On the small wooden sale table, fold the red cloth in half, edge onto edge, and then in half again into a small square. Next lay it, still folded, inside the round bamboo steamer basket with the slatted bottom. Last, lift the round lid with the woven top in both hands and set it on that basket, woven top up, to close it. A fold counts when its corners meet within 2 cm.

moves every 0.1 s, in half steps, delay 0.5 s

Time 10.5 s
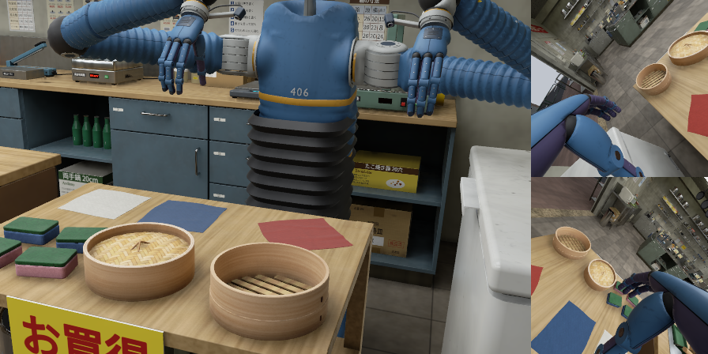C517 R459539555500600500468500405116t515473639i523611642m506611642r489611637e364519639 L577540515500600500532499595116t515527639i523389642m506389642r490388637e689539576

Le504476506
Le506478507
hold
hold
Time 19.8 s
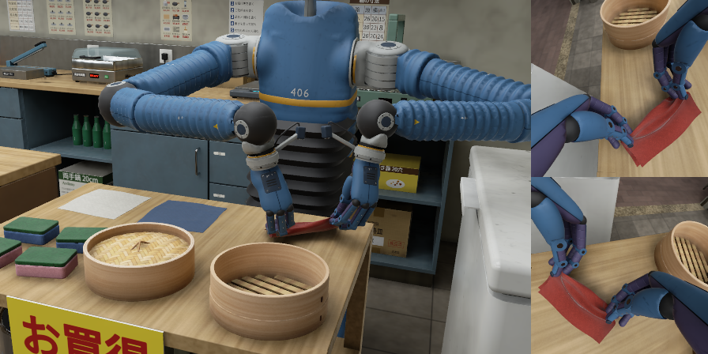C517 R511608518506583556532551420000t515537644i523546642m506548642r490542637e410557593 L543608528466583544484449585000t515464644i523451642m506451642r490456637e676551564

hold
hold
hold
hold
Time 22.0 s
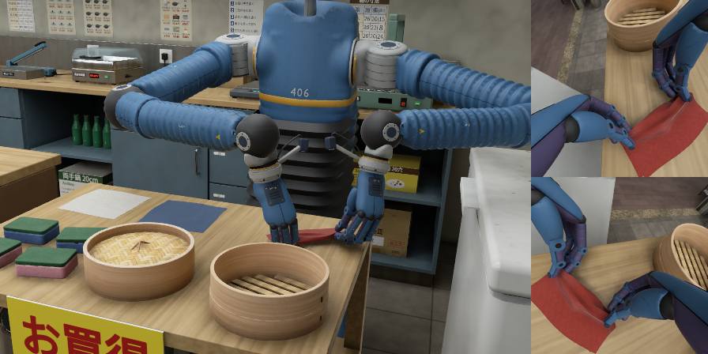C517 R513612513507585553533548419009t515530644i523553642m506554642r490554637e414559592 L545612522466585541484452586008t515469644i523446642m506446642r490446637e676552564

R501496498t500497500i500502500m500502500r500502500 L498496499t500504500i500497500m500498500r500498500
R503494493497500501500 L501494494498500499500
R505492485496500500500t500497500i500503500m500502500r500502500 L505492485496500498500t500503500m500498500r500498500
R506490476494500498500t500497500m500502500r500502500 L506490476494500498500t500503500i500498500m500498500r500498500
R497474481486500496500t500497500i500502500m500503500r500503500 L504482480490506498500t500504500i500497500m500497500r500497500
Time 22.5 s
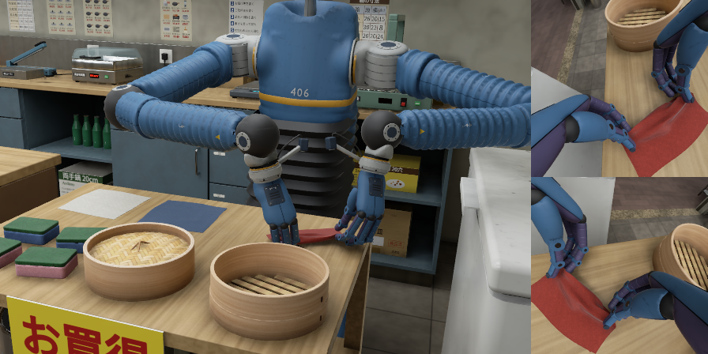C517 R513612513507585553533548419014t515528644i523556642m506557642r490557637e414559592 L545612522466585541483452586013t515472644i523444642m506443642r490443637e676552564

R481444494475500493500t500494500i500505500m500505500r500506500 L501468494482516497500t500504500i500496500m500496500r500496500e501484498
R458424506468498493500t500497500i500502500m500502500r500502500 L495458507476524494500i500498500m500498500r500498500
R436422516470496494500t500495500i500505500m500504500r500504500e425476544 L491456511475528493500t500504500i500497500m500496500r500496500
R421430521475494498500t500493500i500506500m500506500r500505500e422474549 L492464509478530495500
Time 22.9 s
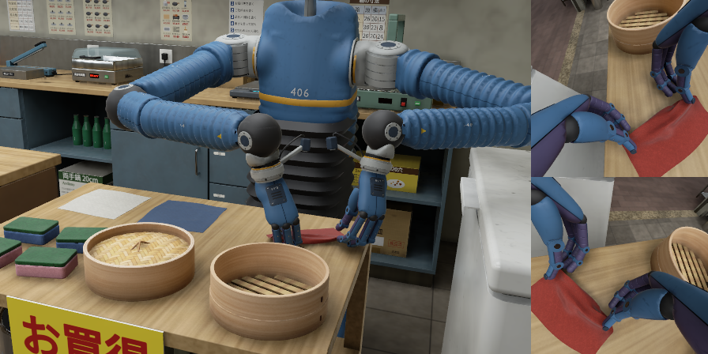C517 R514612510507585551533547418019t515525644i523559642m506559642r490559637e415559591 L546611519467586539483453587019t515475644i523441642m506441642r490441637e676552564

R412436521478492499500e425478553 L490474509482530497500t500504500i500497500m500497500r500497500
R410436522480490502500r500503500 L485484509486532498500i500498500
R405436522480490502500 L481492509487534499500r500499500
R406436525480492502500 L480496511490536498500
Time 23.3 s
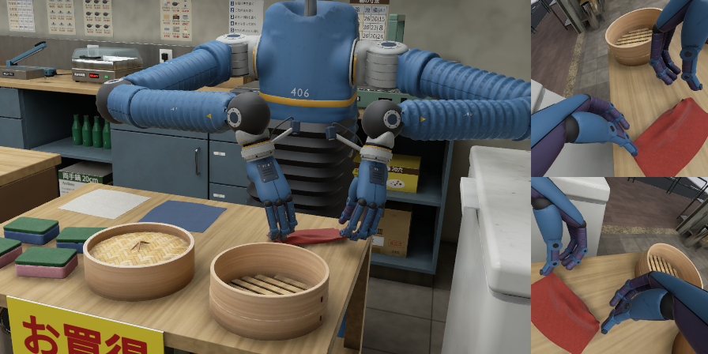C517 R509601508510593536535530411027t515520644i523563642m506563642r490564637e408556594 L546605517474591531493466594026t515479644i523438642m506438642r490437637e676549564

R405436524480492502500e436482564 L479500513492536499500
R405436524480490502500e439480565 L477500512492536499500
R405436522480490502500e442484569 L478500510493536497500
R407436523480490502500 L478500510493536497500
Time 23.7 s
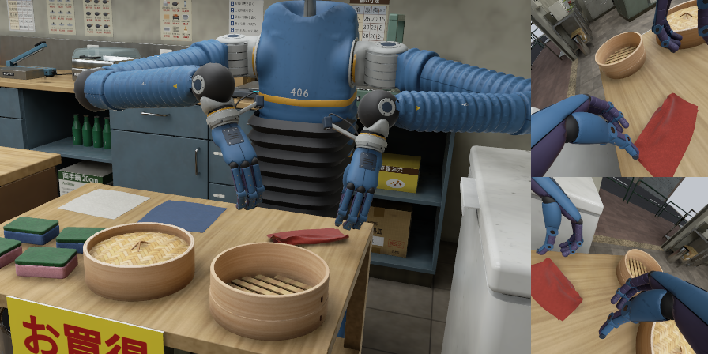C517 R490588511508598520541515410040t514514644i523569642m506569642r490569637e391550606 L544602518483595524515478596034t515483644i523434642m506434642r490433637e676547564

R406438525480492502500 L479502513492536499500
R426450520485494500500 L479502513492536499500e487500490
R462474512 L477500512492536499500
R492492503 L478500510493536497500
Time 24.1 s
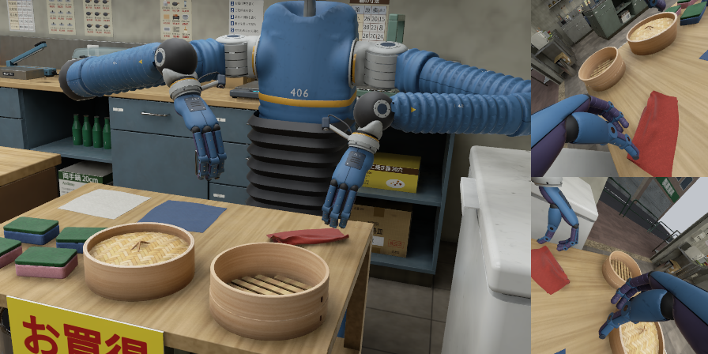C517 R470575515506600505547502412040t514514644i523569642m506569642r490569637e376546620 L540602520490597522540484590034t515483644i523434642m506434642r489433637e675548563

L480502511493534497500
L479500513492534499500
L479500513492536499500
L479500513493536497500
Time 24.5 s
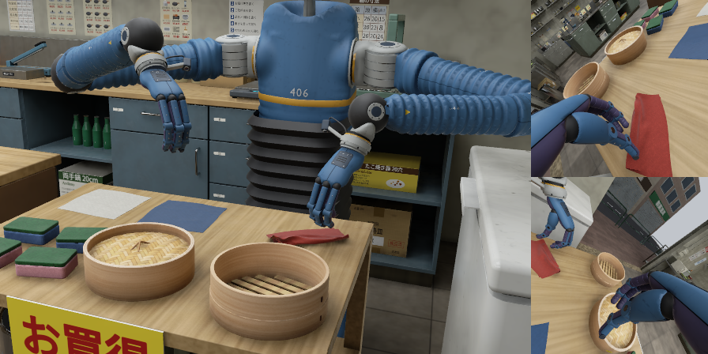C517 R453564518505600492551491415040t514514644i523569642m506569642r490569637e365544635 L535603522498599517564488576034t515483644i523434642m506434642r489433637e672548561

L479500513494536498500
L479502513494536499500e480498487
L479502513492536499500
R498496504 L484498511492528499500
